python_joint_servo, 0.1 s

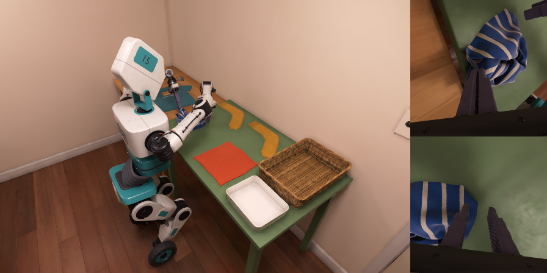R joints 105 -16 -109 43 -61 84 42, 517 111 52, -1 5 -100, 23 -97 -5, 34. L joints 81 75 -74 87 -57 91 7, 437 341 71, -3 -59 -81, -13 -80 59, 2. Torso joints 230. Base. Camera -218 -1026 944, 43 67 -61, 84 -55 -2
right.servo_j([1.832, -0.276, -1.898, 0.749, -1.066, 1.460, 0.732])
right.gripper.move(0.034)
left.servo_j([1.415, 1.304, -1.294, 1.522, -0.998, 1.580, 0.116])
left.gripper.move(0.002)
torso.move(0.230)
base.move(0.000, 0.000, 0.000)

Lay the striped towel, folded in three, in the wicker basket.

right.servo_j([1.801, -0.265, -1.918, 0.828, -1.087, 1.395, 0.789])
left.servo_j([1.415, 1.304, -1.294, 1.522, -0.999, 1.581, 0.117])
left.gripper.move(0.000)
